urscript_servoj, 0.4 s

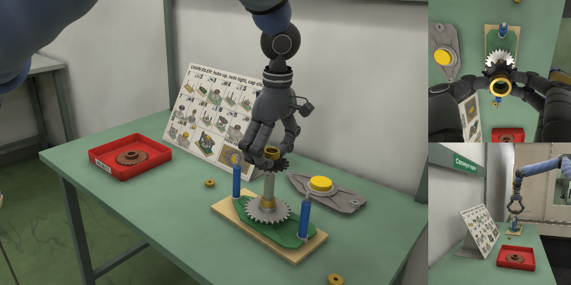R joints 45 133 -60 121 -69 21 -47, 229 -795 179, 0 0 -100, -73 68 0, 35, tips 0 -29 158, 15 28 160, -15 27 159. Torso joints 589. Base. Camera -477 -731 562, 90 8 -44, 9 -100 0
servoj([0.7767, 2.3226, -1.0413, 2.1183, -1.2021, 0.3679, -0.8117])
rq_move(197)
set_thumb([0.000, -0.029, 0.158])
set_index([0.015, 0.028, 0.160])
set_middle([-0.015, 0.027, 0.159])
set_torso([0.589])
set_base([0.000, 0.000, 0.0000])

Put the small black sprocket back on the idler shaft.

servoj([0.7809, 2.3128, -1.0657, 2.1231, -1.1876, 0.3486, -0.8095])
rq_move(222)
set_thumb([0.000, -0.021, 0.155])
set_index([0.015, 0.020, 0.157])
set_middle([-0.015, 0.021, 0.157])
set_base([0.000, 0.000, -0.0002])
